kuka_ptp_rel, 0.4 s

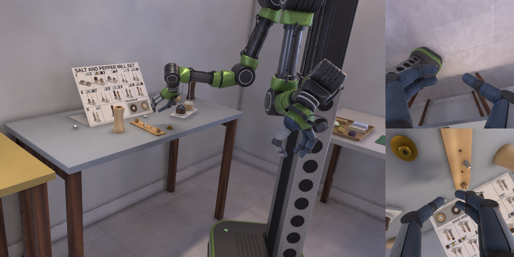R joints -11 8 86 -32 -103 -17, 576 -227 91, 53 -22 -82, 74 58 33, 20, tips 0 -19 146, 12 18 147, -12 17 146. L joints 94 -7 131 36 -101 130, 120 553 233, 0 0 -100, 87 50 0, 42, tips 0 30 129, 12 -29 131, -12 -29 131. Torso joints 732. Base. Camera 418 1408 605, -2 -94 -35, -100 -1 9

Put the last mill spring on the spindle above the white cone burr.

R: PTP_REL {A1 -3.69, A2 10.07, A3 -18.99, A4 2.98, A5 2.54, A6 13.72}
L: PTP_REL {A1 0.29, A2 -0.02, A3 0.07, A4 0.19, A5 -0.15, A6 -0.14}
L: GRIP(41.7)
